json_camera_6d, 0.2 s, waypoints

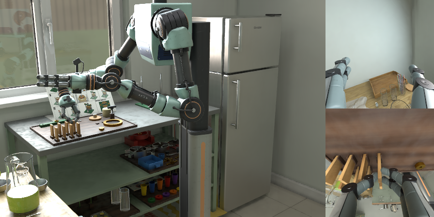R -484 68 1988, 35 91 -23, 80 -16 57, 3, tips 0 -10 145, 12 10 146, -12 9 147. L -415 -96 1274, -96 0 -26, -26 -7 96, 126, tips 0 75 145, 12 -74 147, -12 -74 147. Base. Camera 650, -1 -97 -26
{"right": {"position": [-0.484, 0.068, 1.988], "rotation": [-0.481, 0.388, 0.786, 0.805, -0.161, 0.572], "gripper": 0.003, "thumb": [0.000, -0.010, 0.145], "index": [0.012, 0.010, 0.146], "middle": [-0.012, 0.009, 0.147]}, "left": {"position": [-0.415, -0.096, 1.274], "rotation": [0.023, -0.997, -0.067, -0.264, -0.071, 0.962], "gripper": 0.126, "thumb": [0.000, 0.075, 0.145], "index": [0.012, -0.074, 0.147], "middle": [-0.012, -0.074, 0.147]}, "base": [0.000, 0.000, 0.000]}

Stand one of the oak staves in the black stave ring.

{"right": {"position": [-0.484, 0.064, 1.987], "rotation": [-0.481, 0.388, 0.786, 0.805, -0.160, 0.571], "gripper": 0.000, "thumb": [0.000, 0.010, 0.134], "index": [0.012, -0.004, 0.139], "middle": [-0.012, -0.008, 0.139]}, "left": {"position": [-0.415, -0.096, 1.274], "rotation": [0.023, -0.997, -0.068, -0.264, -0.072, 0.962], "gripper": 0.126, "thumb": [0.000, 0.075, 0.145], "index": [0.012, -0.074, 0.147], "middle": [-0.012, -0.074, 0.147]}, "base": [0.000, 0.000, 0.000]}
